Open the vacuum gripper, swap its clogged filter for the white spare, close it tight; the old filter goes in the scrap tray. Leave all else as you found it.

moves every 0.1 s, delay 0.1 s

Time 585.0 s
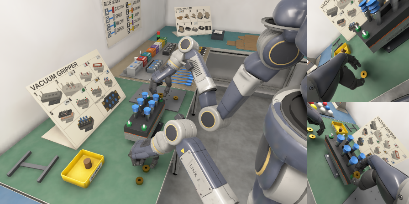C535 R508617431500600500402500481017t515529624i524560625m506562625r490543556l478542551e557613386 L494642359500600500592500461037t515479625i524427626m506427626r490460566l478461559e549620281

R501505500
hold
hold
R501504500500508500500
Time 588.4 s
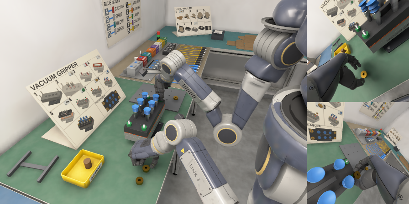C535 R508619432500600501481499598021t514528624i525561626m506565626r490543556l478542551e565616373 L494642359500600500592500461037t515479625i524427626m506427626r490460566l478461559e549620282

Rt501493500i500510500m500507500r500499502l500499501
R501499499t501495500i499509500r500500504l500500503
Rr500499504l500499503
Rr500497504l501498506
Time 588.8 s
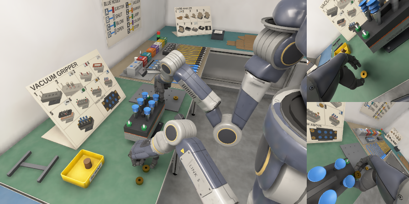C535 R507619431501600500481500598035t515522625i524571626m506572626r490543559l478541553e565616373 L494642359500600500592500461037t515479625i524427626m506427626r490460566l478461559e549620282

Rr500497504
R501500499500488500500r500499505l500500503
R501500499500468500500l500500502
R502499500499454500500
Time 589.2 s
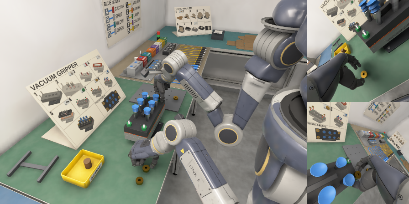C535 R507620431501600500467500594036t515522624i524572626m506573626r490540565l478540558e567617374 L493642359500600500592500461037t515479625i524427626m506427626r490460566l478461559e549620282

R502498500499449501500e507502505
R501498500500449501500
R501499500500449501500 L500500499
R501499500500449501500
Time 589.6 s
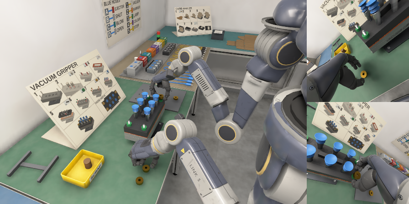C535 R508619431501600500411501545036t515522624i524572626m506573626r490540566l478539559e570618377 L494642359500600500592500461037t515479625i524427626m506427626r490460566l478461559e549620282

R501498499500449501500
R501498500500460501500
R501499500500481501500
R501499499
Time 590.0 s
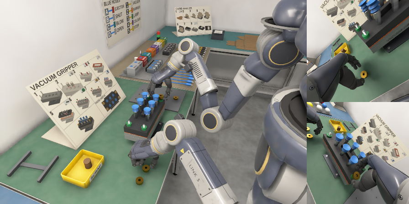C535 R508619431499600500402500482036t515522624i524572626m506573626r490540566l478539559e559614385 L493642359500600500592500461037t515479625i524427626m506427626r490460566l478461559e549620281

hold
hold
Rt500505500i500494500m500494500
hold
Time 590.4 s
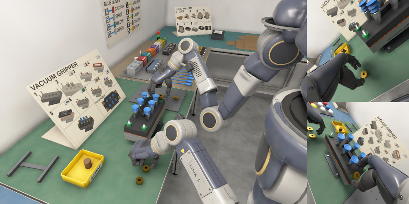C535 R508619431499600500402499481036t515522624i524572626m506572626r490540566l478539559e558614386 L494642359500600500592500461037t515479625i524427626m506427626r490460566l478461559e549620281

Rt500505500i500493500m500494500
Rt500505500i500493500m500494500
Rt500499500i500493500m500494500
Ri500493499m500493499
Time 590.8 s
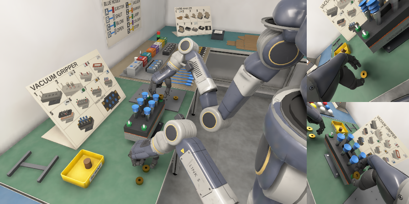C535 R508619431499600500402500481022t515526625i524563626m506564626r490540566l478539559e558614386 L494642359500600500592500461037t515479625i524427626m506427626r490460566l478461559e549620281

Ri500493499m500498499
Rt500507499i499497499m500497498
Rt501515497i499495498m500494497r500500498l501500498
Rt501518495i499494497m500493497r500500497
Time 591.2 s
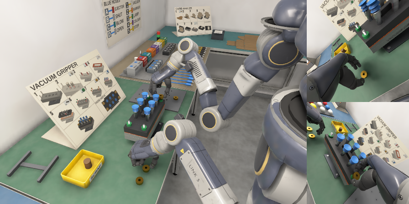C535 R508619431500600500402500481020t515526625i524559626m506561625r490540566l478539559e558614386 L493642359500600500592500461037t515479625i524427626m506427626r490460566l478461559e549620281

R501500499500512500500t501516496r500500497l501501497
R501500499500532499500i498492498m499492497r500500497
R501500499500546499500m499491497r500500497l500500498
R501500499501551500500t502517495i498491497m499490496r500500497l500500498
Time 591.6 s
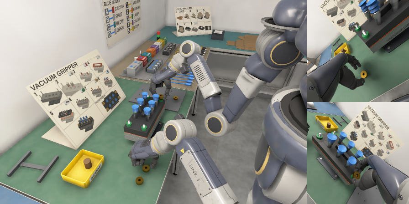C535 R508619431501600500401501513018t514528624i524559626m506562626r490540562l479540556e562616382 L493642359500600500592500461037t515479625i524427626m506427626r490460566l478461559e549620281

R502500499501551500500t503519494i498490496m500489495r500500497l500500498
R502501499500551500500t503520494m500488495r500501497l500501498e508502487
R502501498500551500500i498489496l500501498
R502501498500551499500m499487495r500501498l500501498
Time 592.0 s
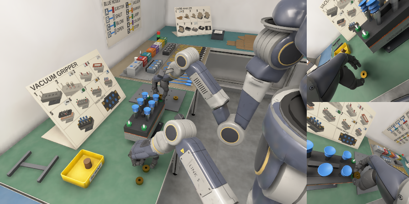C535 R508619431500600500439500579017t514529624i524559626m507562626r490541558l478541553e571618375 L493642359500600500592500461037t515479625i524427626m506427626r490460566l478461559e549620281

R502500497500540499500t503519494r500501498l500501498
R501500497500519499500
hold
Rr500502499
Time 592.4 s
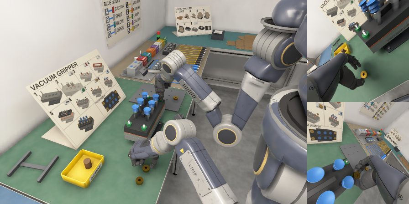C535 R508619432500600501481499598017t515529624i524559626m506562626r490542556l478542551e565616372 L493642359500600500592500461037t515479625i524427626m506427626r490460566l478461559e549620282

hold
Rt501510498i499494498m500493498r500501500
Rt499500500i500500501m500499500r500499500
Rt500499500i500502500m500501500
Rt500497500i500502500m500502500r500499500
R501501497t500496500i500503499m500503499
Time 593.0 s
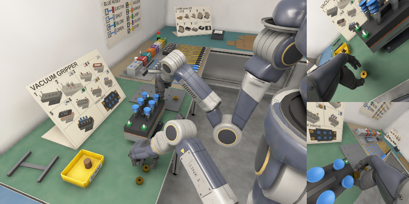C535 R508619432500600501481499598021t515527624i525562626m507565627r490542556l478542551e565616372 L494642359500600500592500461037t515479625i524427626m506427626r490460566l478461559e549620281

Rt500493500i500511499m500508499r500499502l500499501
R501500499500500500500t500495500i500512499m500508499r500499503l501497503
Rt500498500i499508499m500505499r500499507l500499504
Ri499502500m500501500l500499503
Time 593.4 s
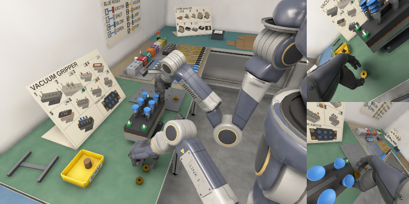C535 R508619431500600500481500598037t515521624i525573625m507573625r491541558l478540553e565616372 L494642358500600500592500461037t515479625i524427626m506427626r490460566l478461559e549620281

Ri499499500m500499500r500499504l500501504
R501500499500489500500r500500502
R501500499499468500500i500499500r500500502
R501499500499453500500r499500502l501499502
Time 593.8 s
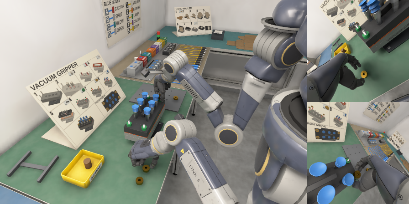C535 R508619431501600500467500594036t515522624i524573625m507573625r491540564l478541557e567617373 L493642358500600500592500461037t515479625i524427626m506427626r490460566l478461559e549620282

R502499500500449500500
R502499500500449501500r500500501l500499501
R501499499500449501500l500499501
R500499499500449501500
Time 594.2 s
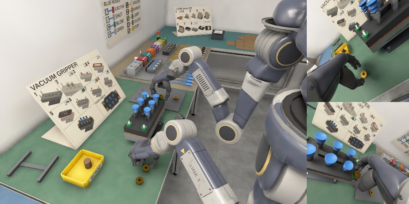C535 R508619431501600500411501545036t515522624i524572625m507573625r490540566l479539559e570618377 L494642359500600500592500461037t515479625i524427626m506427626r490460566l478461559e549620282

R501499500500449501500
R501498500500460501500
R501498500500481501500
hold
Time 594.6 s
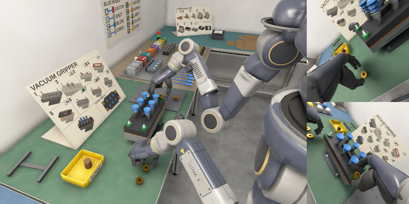C535 R508619431500600500402500482036t515522624i524572625m507573625r490540566l479539560e559615385 L493642359500600500592500461037t515479625i524427626m506427626r490460566l478461559e549620282

hold
hold
hold
hold
R501501500
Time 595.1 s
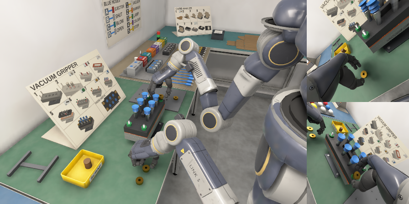C535 R508619431500600500402500481036t515522624i524572625m507573625r490540566l479539560e559614386 L494642359500600500592500461037t515479625i524427626m506427626r490460566l478461559e549620281

hold
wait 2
Rt500505500i500496500m500495500
hold
Rt500505500i500496500m500495500
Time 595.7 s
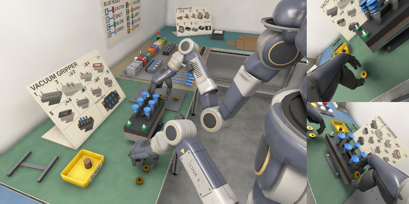C535 R509619431500600500402500481034t515523624i524571625m507571625r490540566l479539560e559614386 L494642359500600500592500461037t515479625i524427626m506427626r490460566l478461559e549620282

Rt500504500i500496500m500495500
Rt500504500i500496500m500495500
Rt500499500i500496500m500495500
Rt500499500i500496500m500499500
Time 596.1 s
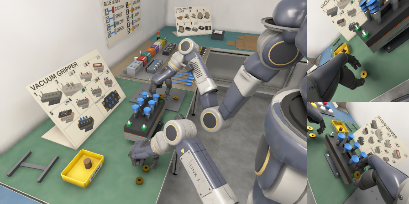C535 R509619431500600500402500481023t515528625i524566625m507565626r490540566l479539560e559614386 L494642359500600500592500461037t515479625i524427626m506427626r490460566l478461559e549620282

Ri500496500
R501499499500512500500i500495500e503502491
R501500499500533499500i500495500
R501500499500546499500t500505499i499499500m500497499
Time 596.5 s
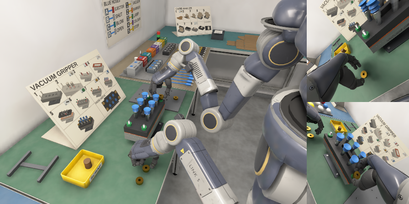C535 R508619431500600500401500488022t515526625i524561625m507565626r490540566l479539560e559615384 L493642359500600500592500461037t515479625i524427626m506427626r490460566l478461559e549620282

R502500500501550500500t501512497i499497498m499493497r500500498l500501498
R502500500501551500500t502518495i498494497m499489496r500500497l501500497
R501500500500551500500t502519494i498491496m499487495r500500497l501500497
R501500500500552500500i498490497r500500497l501501497
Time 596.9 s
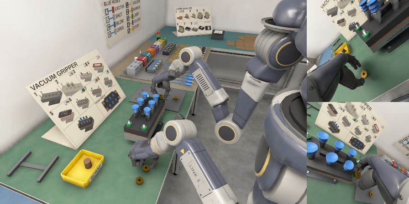C535 R508620431501600500419501558019t515530624i524561625m506565626r490540564l479539558e571618376 L493642358500600500592500461037t515479625i524427626m506427626r490460566l478461559e549620282

R502500500500552500500r500500497l501500497
R502499499501540500500t501517495r500500497l500500498
R502499499501519499500r500500497l500500498
hold
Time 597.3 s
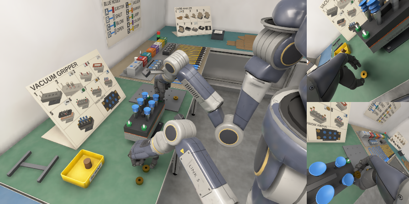C535 R508620431500600501477499597018t516530624i524561625m506565626r491540560l479539554e567617373 L493642359500600500592500461037t515479625i524427626m506427626r490460566l478461559e549620282

Rr500501498l500501498
hold
Rt500509498i499495499m500494498
Rt499500500i500499500m500499500r500499501l500499501
Rt500498500i500501500m500501500
Rt500497500i500503500m500502500
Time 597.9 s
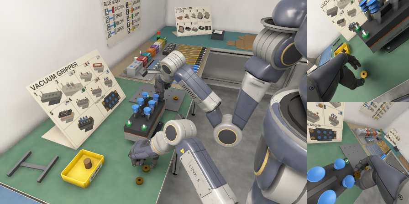C535 R508619431500600501481499598020t516529624i525562626m506566626r491540558l479540553e566617373 L493642359500600500592500461037t515479625i524427626m506427626r490460566l478461559e549620281

Rt500496499i499503499m500503499
Rt500493500i500510499m500507499r500500502l500500502
Rt500495500i499510499m500505499r500500504
Rr500500503
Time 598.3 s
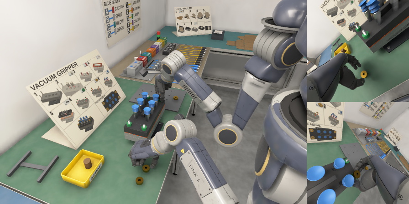C535 R508619431501600501481499598033t515523624i524569625m506572626r491539560l478539554e566617373 L494642359500600500592500461037t515479625i524427626m506427626r490460566l478461559e549620281

Ri499501500r500500502l500500502
Rm500499500r500500502
R501500499499488500500
R501500499499467500500r499501503l501500503
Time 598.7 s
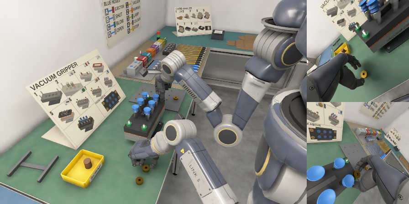C535 R508620431501600500478500598036t515522624i523573625m506572625r491539563l478539556e566617373 L493642359500600500592500461037t515479625i524427626m506427626r490460566l478461559e549620282

R501499500500454501500
R501498500500450501500
R501499500500449500500l500500501
R501499500500448501500e481495509
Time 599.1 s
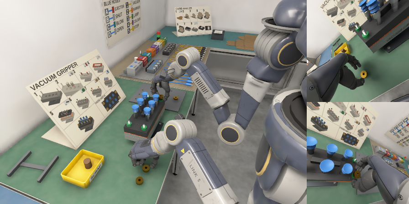C535 R508620431501600500421501562036t515521624i523573625m506572625r490540566l479539559e571618376 L494642359500600500592500461037t515479625i524427626m506427626r490460566l478461559e549620282

R500498500500449501500
R500498500500449501500
R501498500500460501500
R501498500500481501500
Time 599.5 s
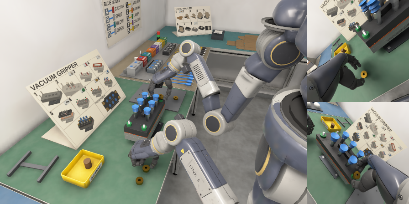C535 R508619431500600500400500490036t515521624i523573625m506572625r490540566l479539559e561615383 L493642359500600500592500461037t515479625i524427626m506427626r490460566l478461559e549620281

R501499499
hold
hold
hold
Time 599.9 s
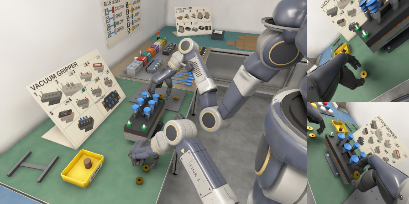C535 R509619431500600500402500481036t515521624i523573625m506572625r490540566l479539559e558614385 L494642359500600500592500461037t515479625i524427626m506427626r490460566l478461559e549620281

Rt500503500i500497500m500496500
Rt500504500m500495500
Ri500496500m500495500
Rt500503500i500497500m500495500
Rt500503500i500497500m500495500
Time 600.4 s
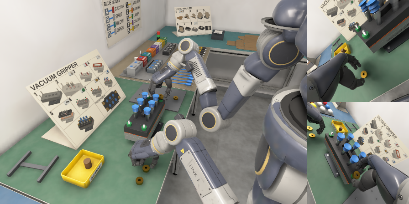C535 R508619431500600500402500481029t515525624i523569625m506567625r490540566l479539559e558614385 L494642359500600500592500461037t515479625i524427626m506427626r490460566l478461559e549620281

Ri500497500m500495500
Rt499503500i500497500m501498500
Rt499499500i500497500m500500499
R501500499500503500500i500497500
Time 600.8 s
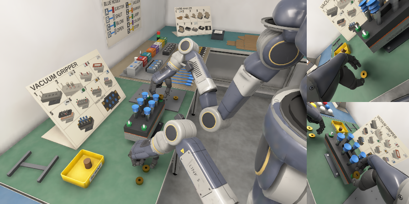C535 R508619431500600500402500481023t515527624i523565625m506563626r490540566l479539559e558614385 L493642359500600500592500461037t515479625i524427626m506427626r490460566l478461559e549620281

R501500499500522500500i500497500
R501500499500541499500t500499500i500496500
R502500498500549500500t501505500i500499500m500499500
R502499499501551500500t501512498i499497499m500495499r500500498l500500498
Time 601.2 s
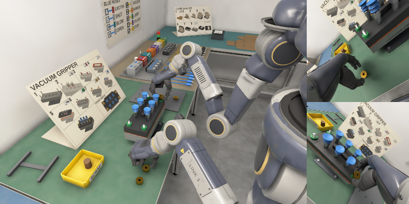C535 R508619431501600500403501523023t515525624i524562625m506564625r490540566l479539559e564616381 L493642359500600500592500461037t515479625i524427626m506427626r490460566l478461559e549620281

R501500500501551500500t502519495i499493498m500491497r500500497
R501500500500551500500t501517495i499492497m500489496l501500497
R501500500500552500500t501518495i499490497m500488496r500500497e487496489
R501500500500548500500r500500497l501501498
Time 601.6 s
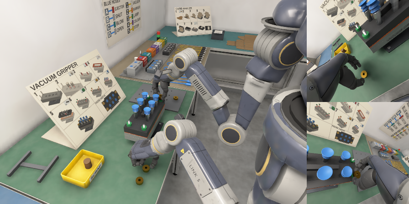C535 R508619431500600500447500585018t516531624i524562625m506564625r490540563l479539557e571618375 L493642359500600500592500461037t515479625i524427626m506427626r490460566l478461559e549620281

R502499499501529500500t501517494l501501498
R502500499501510500500m499488495r500500497l500500498
R502500500500502500500m499487495l500500498
hold
